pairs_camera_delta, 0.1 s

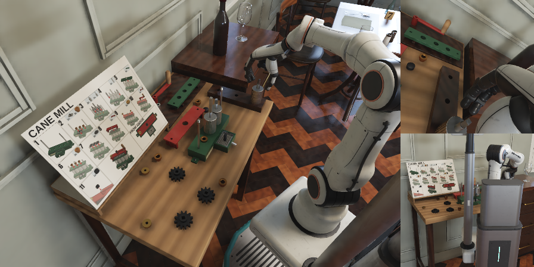R 247 -216 1116, 0 69 72, -70 -52 49, 63, tips 22 24 176, 34 109 178, 9 108 178, -14 57 93, -30 55 84. Camera 792, 0 -69 -73

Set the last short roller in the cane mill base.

position x=+0 y=+14 z=+14 rotation rx=+0.1 ry=+0.0 rz=+0.1 grip=+1 thumb thumb_x=+0 thumb_y=+0 thumb_z=+0 index index_x=+0 index_y=+0 index_z=+0 middle middle_x=+0 middle_y=+1 middle_z=+0 ring ring_x=+0 ring_y=+0 ring_z=+0 little little_x=+0 little_y=+0 little_z=+0
